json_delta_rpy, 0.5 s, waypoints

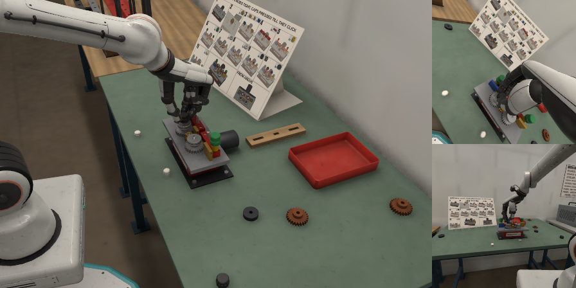R 469 205 132, -2 -1 -100, 81 58 -2, 15, tips 22 48 176, 34 84 178, 9 86 177, -15 61 80, -31 60 72. Base. Camera 358 -676 755, 17 75 -64, 98 -22 0

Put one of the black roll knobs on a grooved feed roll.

{"arm": {"position": {"x": -0.6, "y": -0.1, "z": -3.3}, "rotation": {"roll": 0.0, "pitch": 0.0, "yaw": -2.5}, "grip": 0.00, "thumb": {"thumb_x": 2.0, "thumb_y": 14.1, "thumb_z": -4.0}, "index": {"index_x": -1.8, "index_y": -8.7, "index_z": -2.8}, "middle": {"middle_x": -0.5, "middle_y": -8.7, "middle_z": -3.6}, "ring": {"ring_x": -0.3, "ring_y": 0.5, "ring_z": -0.4}, "little": {"little_x": 1.0, "little_y": -0.7, "little_z": 0.3}}, "base": {"forward": -0.2, "left": -0.1, "turn_left": 0.0}}
